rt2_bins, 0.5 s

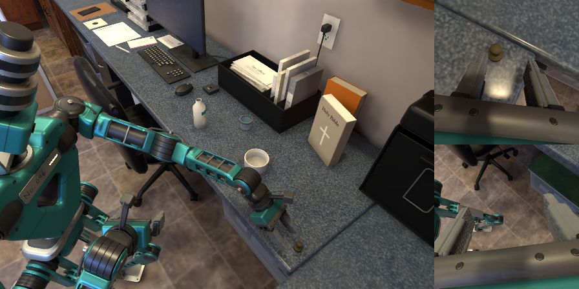R 351 -28 180, -9 76 -65, 99 14 3, 94. L 736 45 56, 63 -33 -71, -46 -89 1, 50. Camera 611 -366 837, -12 68 -72, 99 17 -1

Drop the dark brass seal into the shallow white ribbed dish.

0 128 128 124 128 128 128 0 128 128 127 128 128 128 120
